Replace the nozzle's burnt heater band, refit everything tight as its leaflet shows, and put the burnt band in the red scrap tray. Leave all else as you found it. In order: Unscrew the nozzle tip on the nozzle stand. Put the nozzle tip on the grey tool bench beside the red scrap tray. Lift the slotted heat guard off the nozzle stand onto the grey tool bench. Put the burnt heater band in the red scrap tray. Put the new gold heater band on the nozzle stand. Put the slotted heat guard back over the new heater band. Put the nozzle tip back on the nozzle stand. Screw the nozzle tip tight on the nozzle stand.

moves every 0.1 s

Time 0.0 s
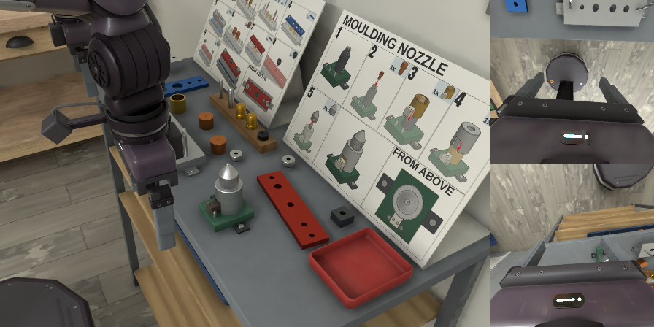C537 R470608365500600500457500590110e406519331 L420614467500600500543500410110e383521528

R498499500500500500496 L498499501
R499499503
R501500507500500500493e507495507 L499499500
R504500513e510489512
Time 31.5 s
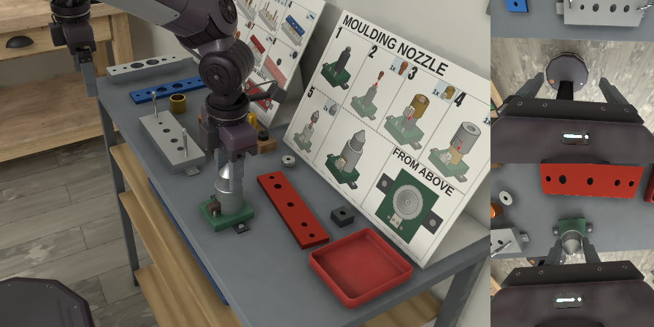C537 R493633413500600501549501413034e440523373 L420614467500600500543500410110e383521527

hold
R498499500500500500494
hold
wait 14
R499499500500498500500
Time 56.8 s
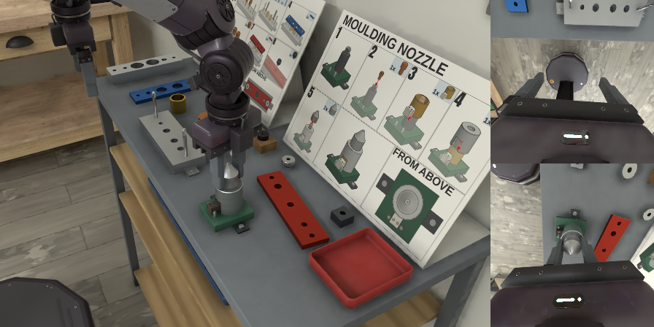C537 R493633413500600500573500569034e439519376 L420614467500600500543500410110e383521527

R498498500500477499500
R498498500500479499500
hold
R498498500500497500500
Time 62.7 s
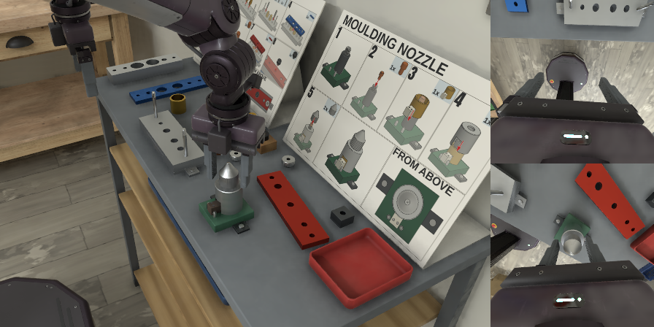C537 R493633413499600501590502457052e441525371 L420614467500600500543500410110e383521527

R499499500500529500500
R499499500500529500500
R498499500500529500500
R498499501500530500500
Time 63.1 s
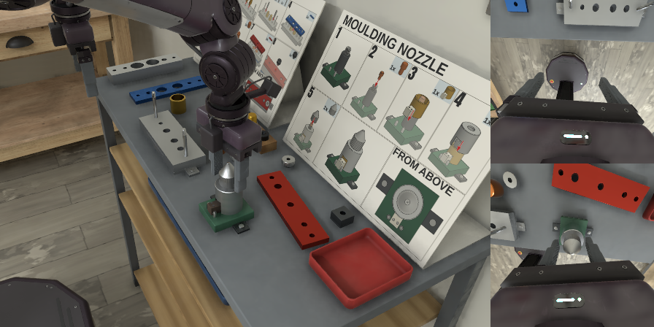C537 R493633413499600501562502422052e441527369 L420614467500600500543500410110e383521527

R499499501500523500500
R499499500500510500500
hold
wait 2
R499498501
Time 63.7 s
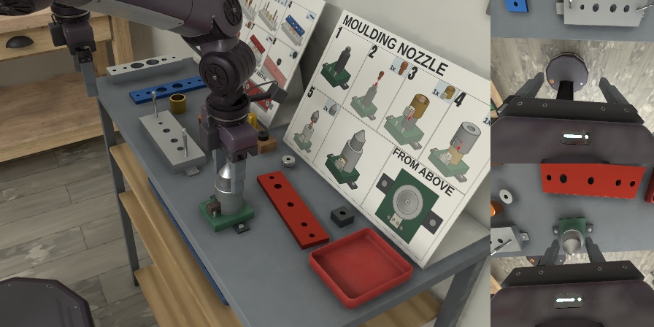C537 R493633413499600502550502413052e441528368 L420614467500600500543500410110e383521527

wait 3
R498499501500500500494
hold
R498499500
hold
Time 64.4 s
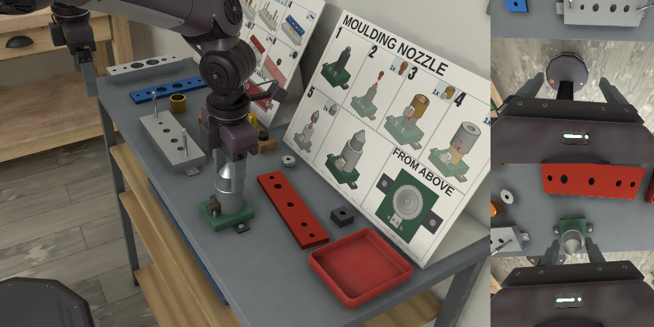C537 R493632413499600502550502413046e441528369 L420614467500600500543500410110e383521527

R499499500500500500494
hold
R498499500499500500494
hold
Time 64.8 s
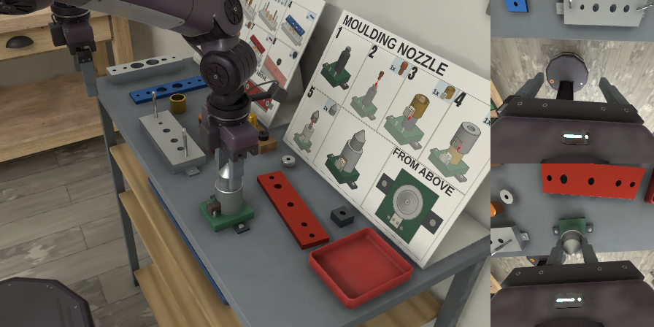C537 R493632413499600501550502413034e441528369 L420614467500600500543500410110e383521527

R498499500500500500494
hold
hold
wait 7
R498499500500500499500
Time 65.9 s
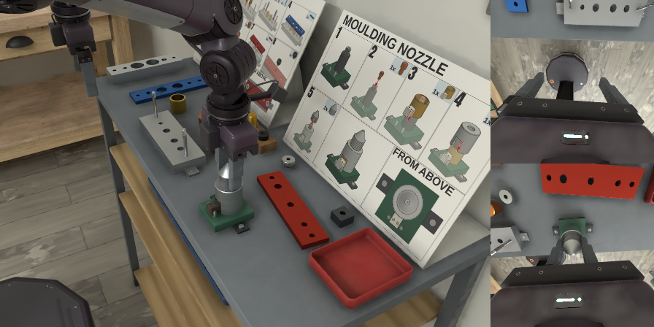C537 R493632413499600501550501413034e441528369 L420614467500600500543500410110e383521527

hold
hold
hold
R499499501
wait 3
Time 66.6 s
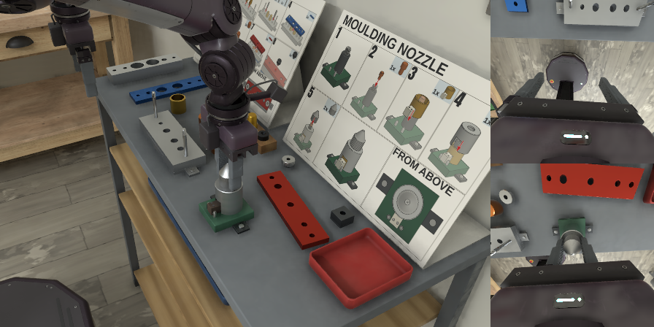C537 R493632413500600501550501413034e441528369 L420614467500600500543500410110e383521527

hold
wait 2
R498499500500492500500
R498499501500477500500
R498499501500467500500
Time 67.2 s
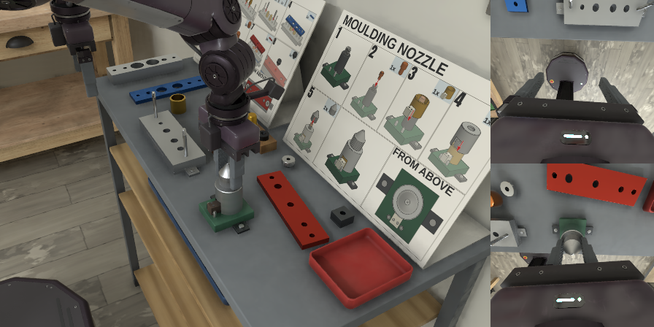C537 R493632413500600501564501423034e441527370 L420614467500600500543500410110e383521527

R499499501500465500500
R499499501500465499500
R499499501500464499500
R498499500500464499500
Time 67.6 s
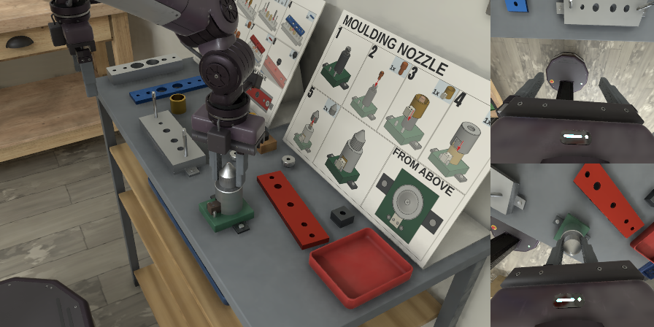C537 R493632413500600501595501468034e440523373 L420614467500600500543500410110e383521527

R498499500500465499500
R499499500500465499500
R499499501500464499500
R499499501500464499500
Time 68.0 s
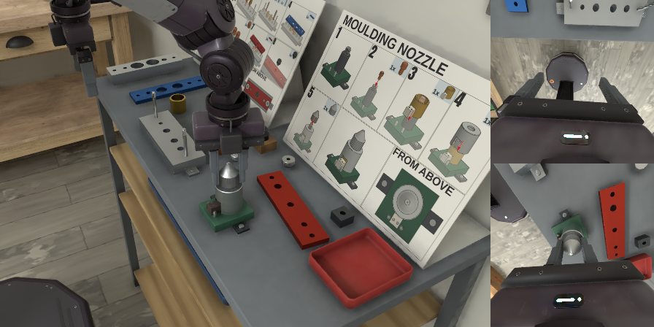C537 R493632413500600501597500522034e439519377 L420614467500600500543500410110e383521527

R499499501500464499500
R499499500500464499500
R499498500500465499500
R499498500501465499500
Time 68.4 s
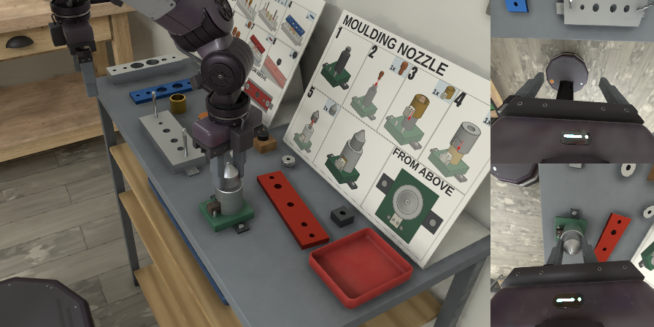C537 R493632413500600500571500570034e439517379 L420614467500600500543500410110e383521527

R499499501501473499500
R499499501500487499500
hold
hold
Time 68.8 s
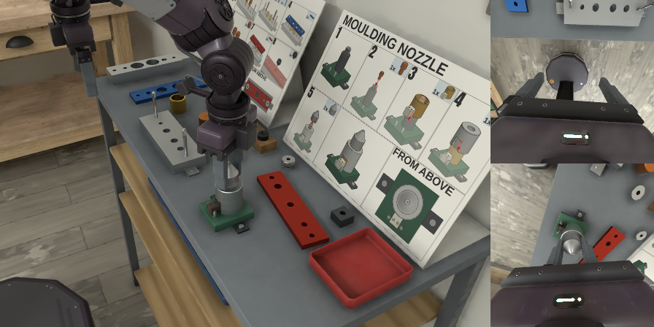C537 R493632413499600500551500586034e439517379 L420614467500600500543500410110e383521527

R499499501500500500500
hold
R499498501
Re502504498
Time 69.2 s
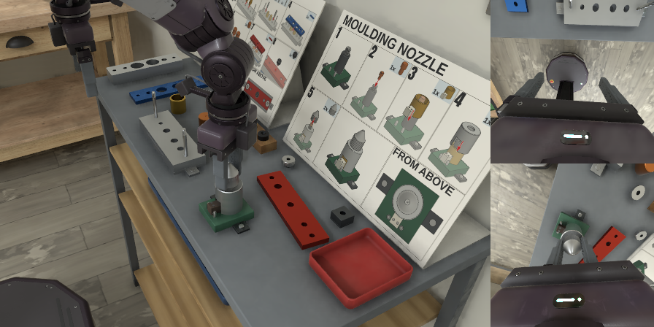C537 R493632413499600500551500586034e439517379 L420614467500600500543500410110e383521527

R499499501e502502503
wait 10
R499499500
hold
hold
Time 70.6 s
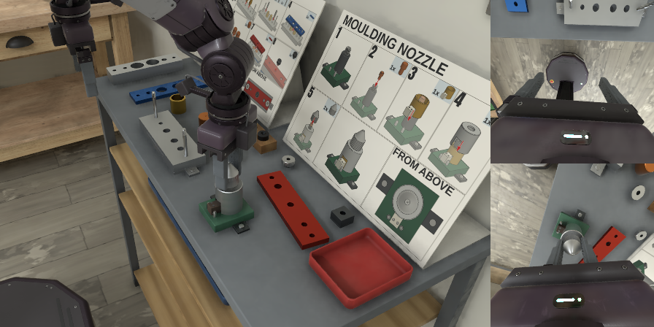C537 R493632413499600501551500586034e439517379 L420614467500600500543500410110e383521527

R498499500
hold
hold
R498499500500500500518
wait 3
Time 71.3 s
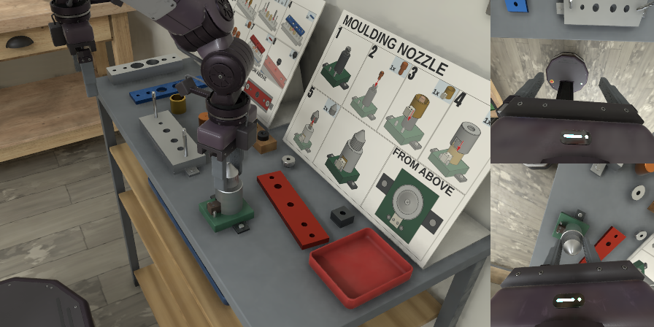C537 R493632413499600500551500586048e439517379 L420614467500600500543500410110e383521527

hold
hold
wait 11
R499499501500503500500
R499499501500512500500
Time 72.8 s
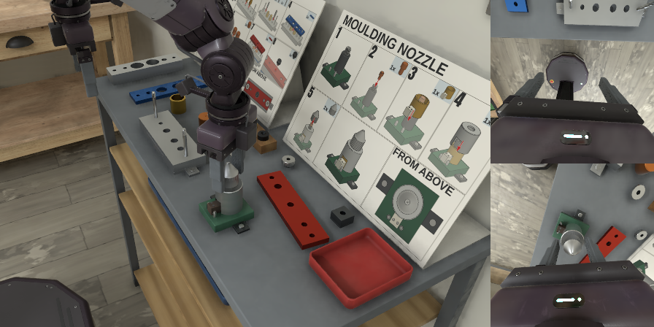C537 R493632413499600501553500585052e439517379 L420614467500600500543500410110e383521527

R499499500500520500500
R499499500500522500500
R498498501500523500500
R498498500500523500500
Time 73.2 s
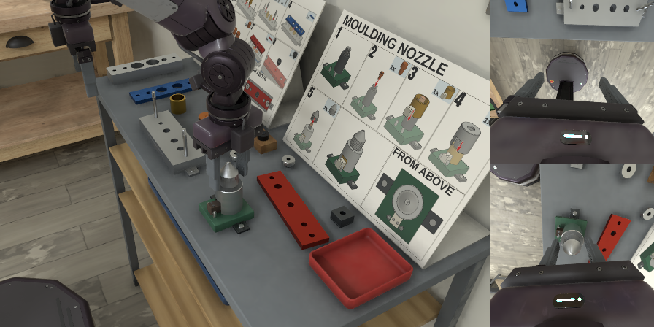C537 R493632413499600501577500563052e439519377 L420614467500600500543500410110e383521527

R498499500500522500500
R498499500499523500500
R499499501500523500500
R499499500500523500500
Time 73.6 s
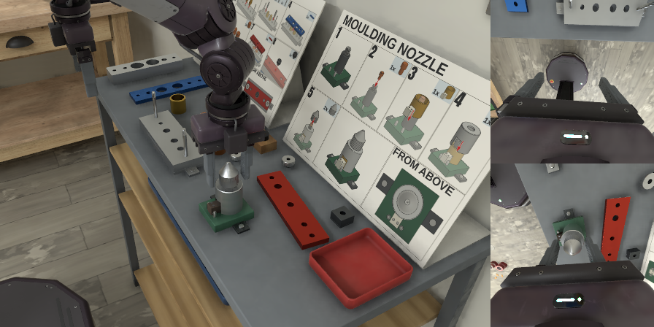C537 R493632413499600501595501532052e440521375 L420614467500600500543500410110e383521527

R499499500500522500500
R499499500500522500500
R498499501500520500500
R498499500500511500500
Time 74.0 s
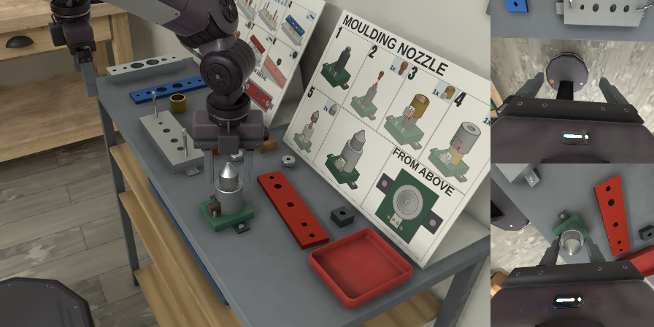C537 R493632413499600501600501499052e440522373 L420614467500600500543500410110e383521527

hold
hold
hold
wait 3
R499499501500500500494
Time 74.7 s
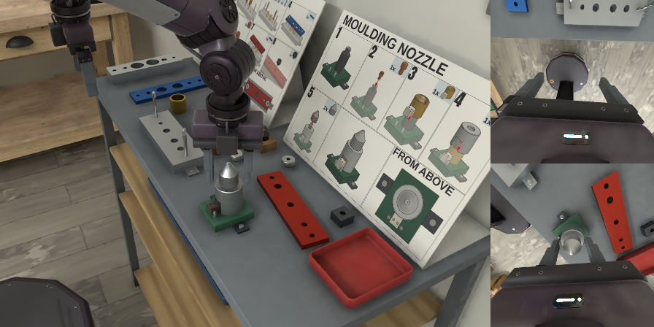C537 R493632413499600501600501497052e440523372 L420614467500600500543500410110e383521527

hold
hold
hold
R498499500499500500494
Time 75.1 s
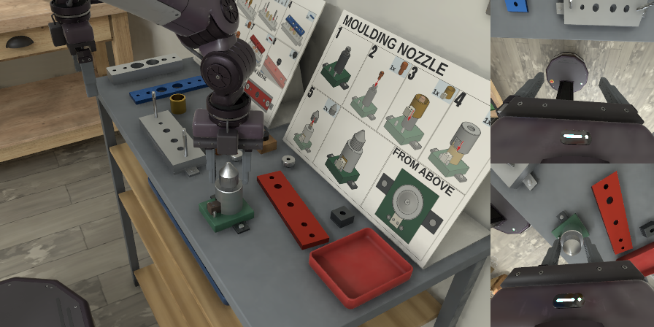C537 R493632413499600501600501497040e440523373 L420614467500600500543500410110e383521527

hold
R498498500500500500494
hold
R498499500500500500494
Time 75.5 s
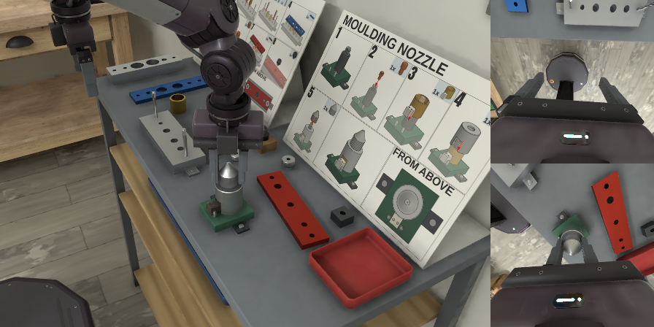C537 R493632413499600501600501497034e440523373 L420614467500600500543500410110e383521527

hold
hold
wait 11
R498499500500500499500
hold
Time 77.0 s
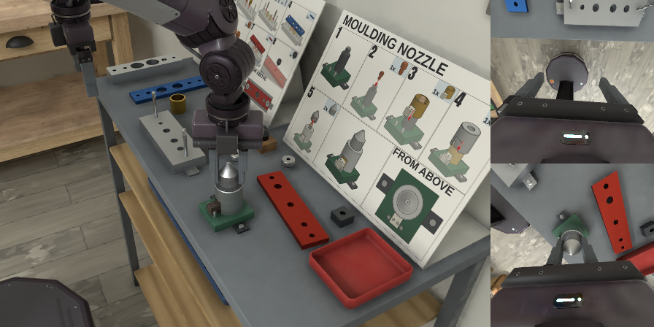C537 R493632413500600501600500497034e440522373 L420614467500600500543500410110e383521527

hold
R499498501
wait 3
R499498500500496500500
R499498500500485500500
R499498500500474500500
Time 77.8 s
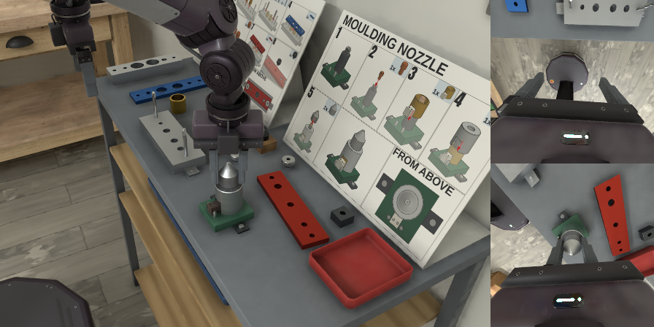C537 R493632413499600501600501507034e440522374 L420614467500600500543500410110e383521527

R499498501500470499500
R499498501500469499500
R499498501500469499500
R499498500500470499500
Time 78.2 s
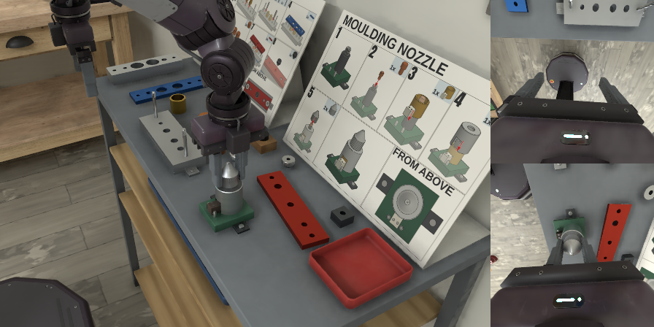C537 R493632413499600501585500552034e439518377 L420614467500600500543500410110e383521527

R499498500500470499500
R499498500500470499500
R499498501501473499500
R499498501501485499500
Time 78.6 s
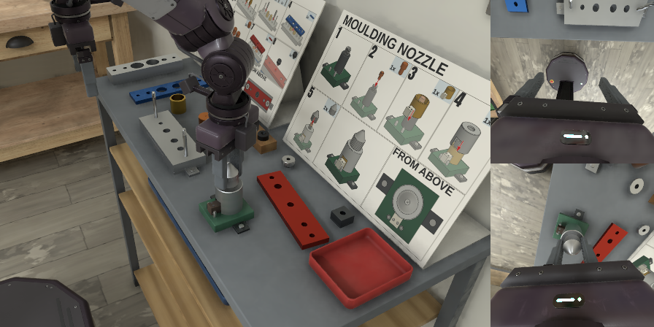C537 R493632413499600501554500584034e439516380 L420614467500600500543500410110e383521527

hold
hold
R498499501500500500500
hold
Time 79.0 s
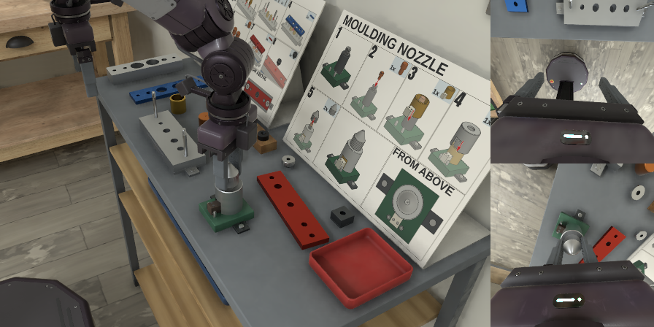C537 R493632413499600500551500586034e439517379 L420614467500600500543500410110e383521527

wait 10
R498499500
hold
hold
hold
hold
hold
hold
R498499500500500500518
hold
hold
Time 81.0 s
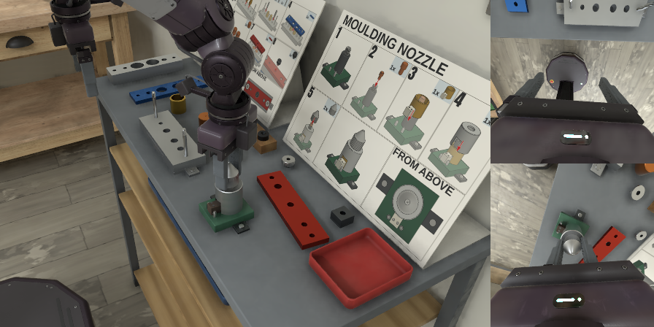C537 R493632413499600501551500586034e439517379 L420614467500600500543500410110e383521527

hold
hold
hold
hold
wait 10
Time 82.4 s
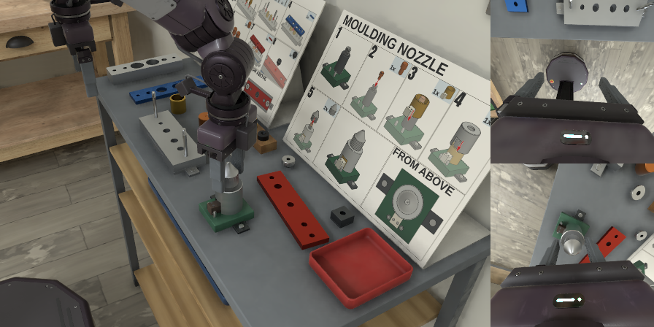C537 R493632413499600501551500586052e439517379 L420614467500600500543500410110e383521527

R499499501500507500500
R499499501500519500500
R499499500500527500500
R498498500500530500500
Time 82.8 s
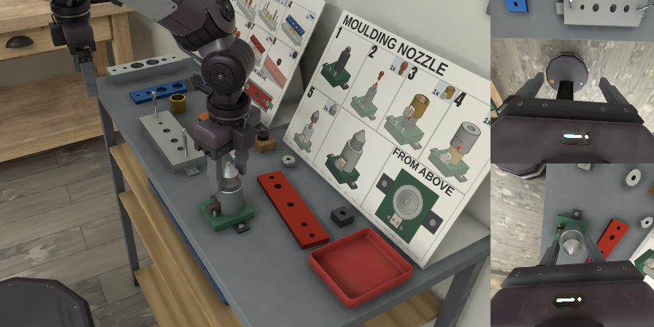C537 R493632413499600501571500571052e439518377 L420614467500600500543500410110e383521527

R498498500500530500500
R498499501500529500500
R499499501500529500500
R499499500499530500500
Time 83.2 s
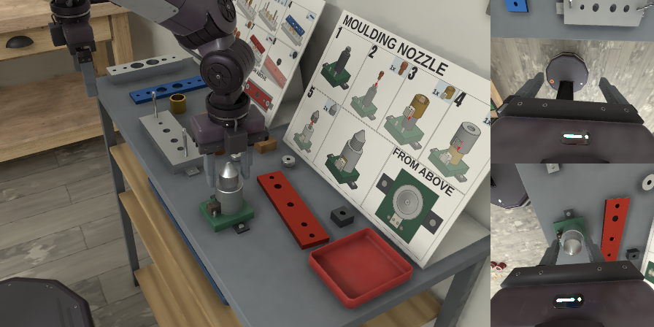C537 R493632413499600501595500532052e440521374 L420614467500600500543500410110e383521527

R499499500500530500500
R499499500500529500500
R498499500500529501500
R498499501500530500500
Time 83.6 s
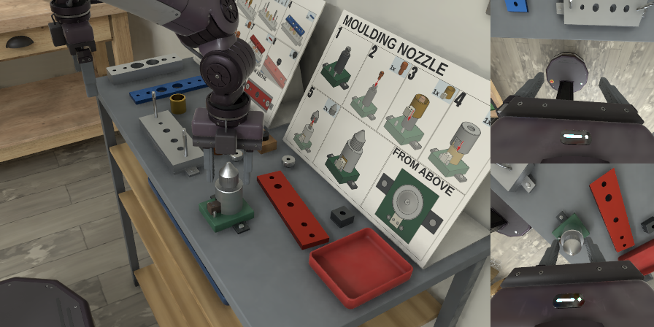C537 R493632413499600501599501486052e440523372 L420614467500600500543500410110e383521527

R499499500500530500500
R499499501500529500500
R499499501500529500500
R498499500500529500500
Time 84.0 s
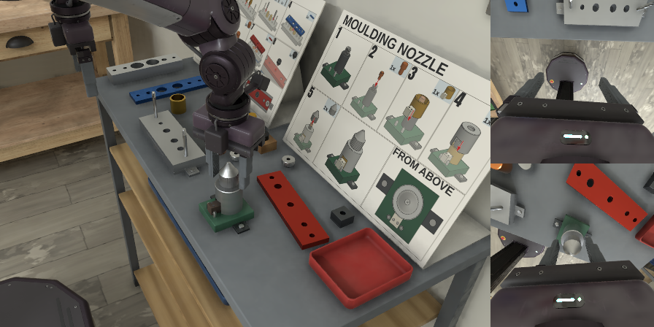C537 R493632413500600502582501443052e441526370 L420614467500600500543500410110e383521527

R498499500500530501500
R498499501500530501500
R498499500499522500500
R499498500500510499500
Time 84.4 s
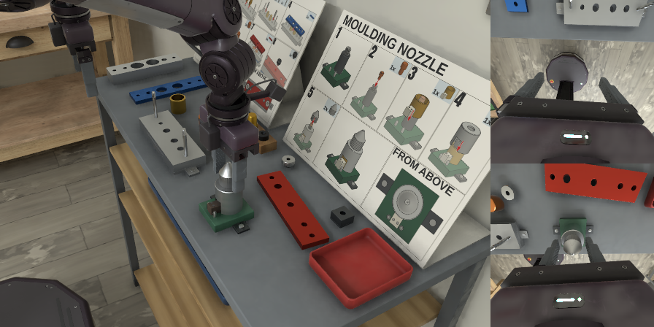C537 R493632413499600502552502415052e441528369 L420614467500600500543500410110e383521527

hold
R498499500500500500500
hold
hold
hold
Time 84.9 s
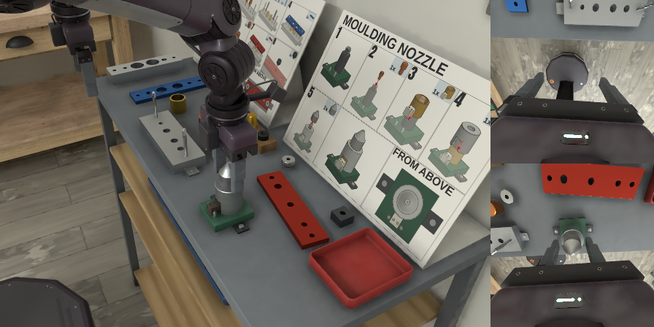C537 R493632413500600502550502413052e441528368 L420614467500600500543500410110e383521527

hold
R499499501500500500494
hold
hold
R498499500
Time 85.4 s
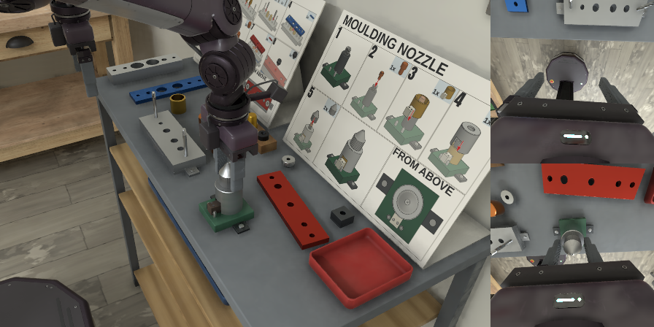C537 R493632413499600502550502413046e441528368 L420614467500600500543500410110e383521527

R498498500500500500494
hold
R499499500500500500494
hold
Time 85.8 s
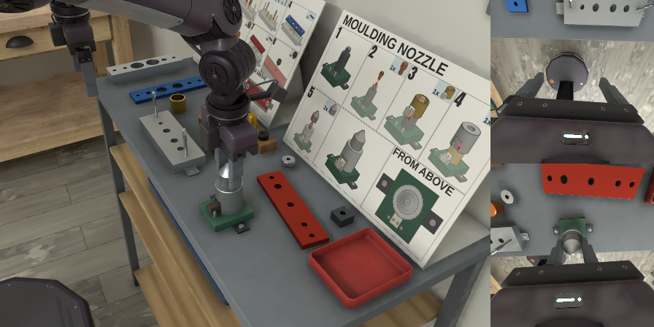C537 R493632413499600502550502413034e441528368 L420614467500600500543500410110e383521527

R498499500500500500494
hold
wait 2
R498499501500500500500
hold
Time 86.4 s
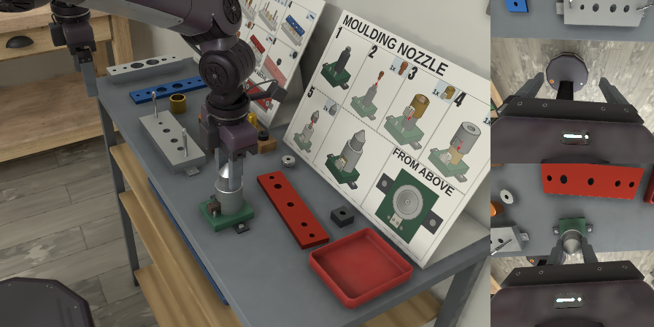C537 R493632413499600501550502413034e441528369 L420614467500600500543500410110e383521527

hold
R498499501500500500500
hold
hold
R498499500
hold
R498499500500500500500
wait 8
R499499500500492499500
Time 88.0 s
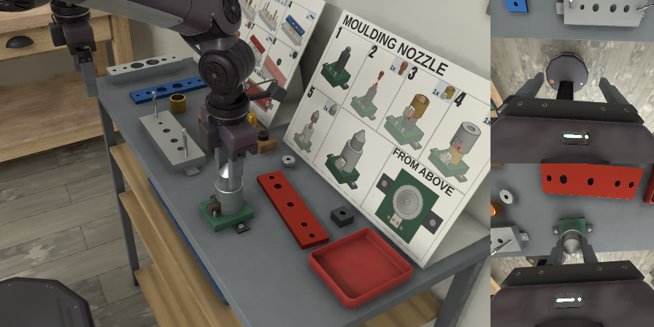C537 R493632413500600501552501414034e441528369 L420614467500600500543500410110e383521527

R499499501500477499500
R499499501500467500500
R498499501500464500500
R498499500500464499500
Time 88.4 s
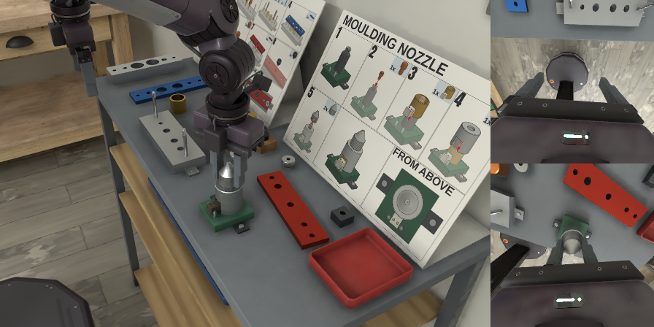C537 R493632413500600501586501449034e440524371 L420614467500600500543500410110e383521527

R498499500500464499500
R499499500500465500500
R499499500500465500500
R499499500500464499500
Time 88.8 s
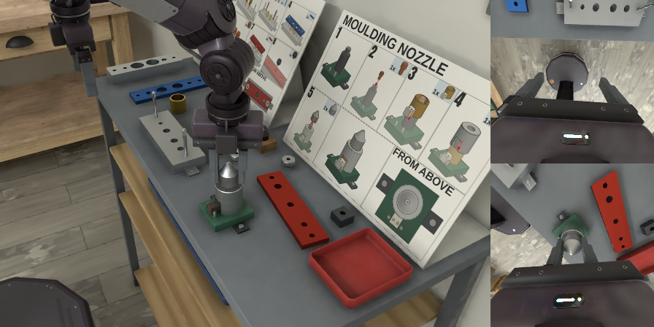C537 R493632413500600501600500502034e440520375 L420614467500600500543500410110e383521527

R499499500500464499500
R499499501500465499500
R499499501500465499500
R499499501501464499500
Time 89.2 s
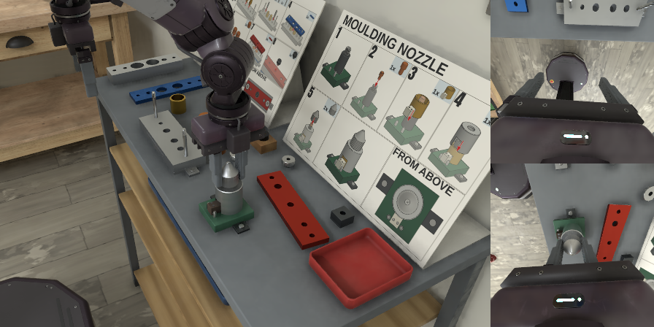C537 R493632413499600501588500548034e439517379 L420614467500600500543500410110e383521527

R499499500501464499500
R499499500500464499500
R499499500500473499500
R499499501501488499500
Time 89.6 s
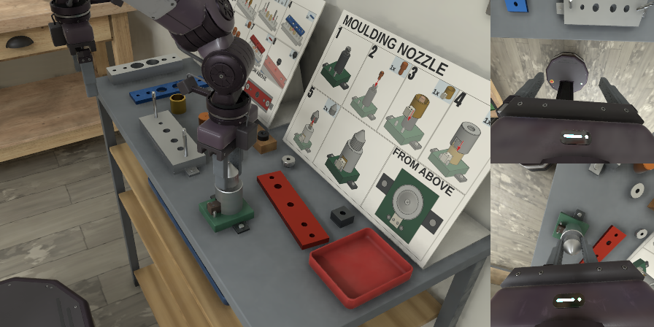C537 R493632413499600501552500586034e439516379 L420614467500600500543500410110e383521527

hold
hold
R499499500500500500500
hold
R498498500
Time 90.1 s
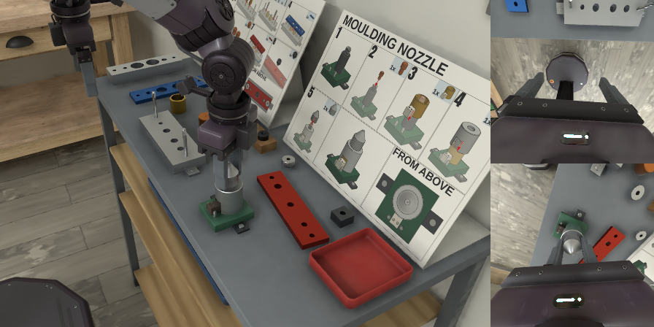C537 R493632413499600501551500586034e439517379 L420614467500600500543500410110e383521527

Re502505498
R499499500e502503502
hold
hold
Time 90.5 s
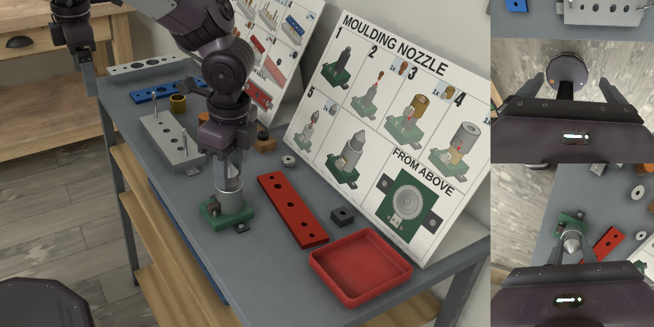C537 R493632413499600501551500586034e439517379 L420614467500600500543500410110e383520527

hold
hold
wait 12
R499499500500500500518e502505499
hold
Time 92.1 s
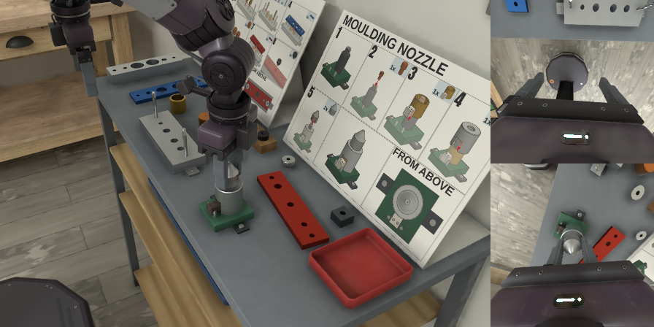C537 R493632413499600501551500586034e439517378 L420614467500600500543500410110e383521527

hold
hold
hold
hold
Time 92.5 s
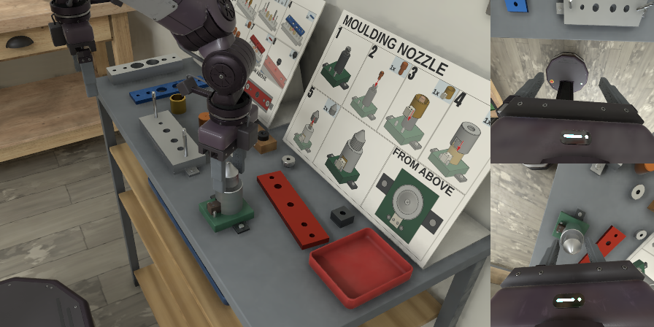C537 R493632413499600501551500586052e439518378 L420614467500600500543500410110e383521527

hold
hold
hold
hold
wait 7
